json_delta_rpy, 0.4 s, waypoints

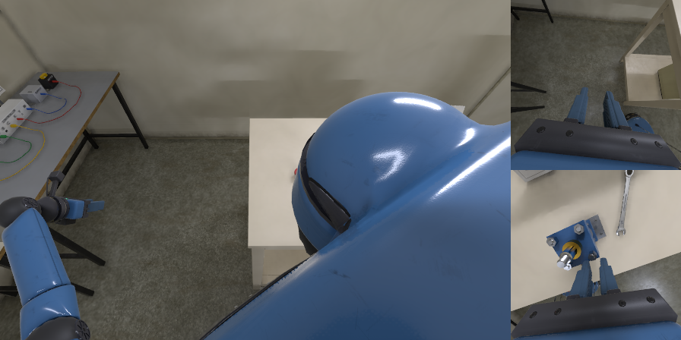R -10 -779 167, 0 0 -100, -87 -49 0, 18. L 722 9 207, 31 -48 -82, -84 -54 0, 30. Base. Head -48 52. Camera 80 -56 876, 41 -46 -79, -74 -67 0

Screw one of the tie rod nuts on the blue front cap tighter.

{"right": {"position": {"x": -13.7, "y": -16.9, "z": -0.3}, "rotation": {"roll": 0.0, "pitch": 0.0, "yaw": 54.2}}, "left": {"position": {"x": 0.1, "y": -0.1, "z": 0.1}}, "base": {"forward": -0.2, "left": 0.0, "turn_left": 0.0}, "head": {"pan": 0.1, "tilt": 0.0}}
